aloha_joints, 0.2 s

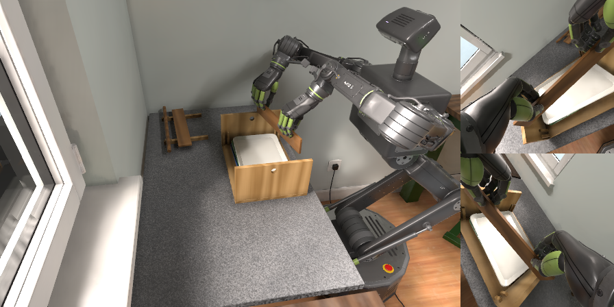R joints 101 43 -74 111 82 -81 41, 468 -102 206, 1 0 -100, 87 49 1, 1, tips 16 44 122, 20 63 124, 3 57 126, -12 58 121, -27 60 110. L joints 121 34 -93 119 82 -87 85, 428 77 201, 0 0 -100, -100 0 0, 2, tips 16 -45 123, 20 -63 125, 5 -60 124, -12 -57 121, -27 -59 109. Torso joints 268. Base. Camera 763 934 763, -12 -80 -59, -99 16 -1
[2.107, 0.600, -1.627, 2.080, 1.430, -1.512, 1.488, 0.02, 0.016, -0.045, 0.123, 0.020, -0.063, 0.125, 0.005, -0.060, 0.124, -0.012, -0.057, 0.121, -0.027, -0.059, 0.109, 1.763, 0.750, -1.283, 1.944, 1.426, -1.414, 0.712, 0.02, 0.016, 0.044, 0.122, 0.020, 0.063, 0.124, 0.003, 0.057, 0.126, -0.012, 0.058, 0.121, -0.027, 0.060, 0.110, 0.268, 0.000, 0.000, 0.000]

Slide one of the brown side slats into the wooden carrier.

[2.121, 0.644, -1.606, 2.130, 1.455, -1.518, 1.468, 0.00, 0.015, -0.071, 0.110, 0.020, -0.043, 0.117, 0.005, -0.050, 0.120, -0.012, -0.052, 0.119, -0.027, -0.059, 0.109, 1.787, 0.732, -1.276, 1.982, 1.431, -1.447, 0.784, 0.00, 0.019, 0.070, 0.108, 0.020, 0.053, 0.120, 0.005, 0.041, 0.118, -0.012, 0.058, 0.121, -0.027, 0.060, 0.110, 0.268, 0.000, 0.000, 0.000]
